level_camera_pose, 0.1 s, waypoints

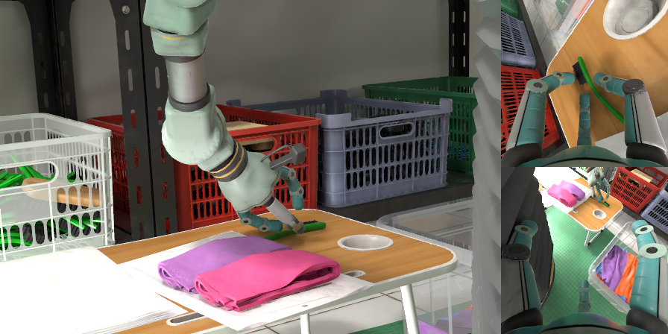R 456 139 880, -80 46 38, 53 25 81, 142, tips 0 -82 147, 71 41 147, -71 41 147. L 46 307 1185, 55 67 50, 40 31 -86, 35, tips 0 25 147, 22 -13 147, -22 -13 146. Camera 594, -1 19 98, 100 5 0
R614535470420546538553525581142t500500500i500500500m500500500 L512577546555567550540531414035t500500500i500500500m500500500

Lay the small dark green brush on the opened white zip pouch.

L512580546555567550541531414028t500496500i497501500m502501500
